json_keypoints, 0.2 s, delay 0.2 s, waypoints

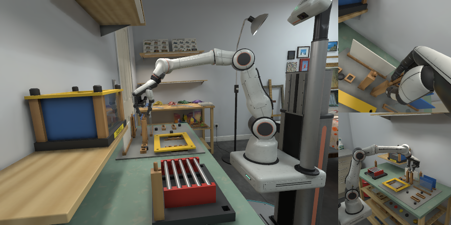R 679 -153 175, 0 0 -100, 100 -1 0, 11, tips 22 43 177, 22 89 178, 9 62 106, -14 57 94, -30 55 85. Base. Camera 599 813 342, -7 -98 -18, -100 8 -5
{"arm": {"points": [679.4, -153.1, 294.6, 663.7, -152.6, 174.6, 694.4, -152.8, 174.5], "thumb": [21.7, 43.4, 176.9], "index": [22.1, 89.2, 178.4], "middle": [9.2, 61.8, 105.9], "ring": [-14.3, 57.2, 93.6], "little": [-30.3, 55.4, 85.1]}, "base": [0.0, 0.0, 0.000]}

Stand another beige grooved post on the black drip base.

{"arm": {"points": [678.9, -152.6, 286.3, 663.8, -152.7, 166.3, 694.6, -153.0, 166.3], "thumb": [21.6, 43.7, 176.8], "index": [21.8, 89.8, 178.4], "middle": [9.1, 61.8, 106.0], "ring": [-14.3, 57.2, 93.4], "little": [-29.5, 55.5, 84.8]}, "base": [-0.2, 0.0, 0.001]}
